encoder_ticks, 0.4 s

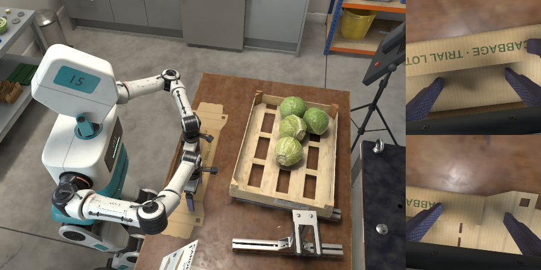R joints 99 15 -108 95 -82 74 -95, 436 -25 786, 1 1 -100, -14 -99 -1, 128. L joints 73 41 -78 112 78 -95 62, 408 158 775, 0 0 -100, -12 -99 0, 128. Torso joints 256. Base. Camera 587 -807 2170, -8 62 -78, 100 9 -4
3176,2222,822,3126,1111,2885,967,128,2874,2518,1157,3326,2937,967,2757,128,256,0,0,2048

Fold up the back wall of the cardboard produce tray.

3163,2211,814,3112,1106,2885,960,128,2864,2510,1142,3315,2919,973,2760,128,255,0,0,2048
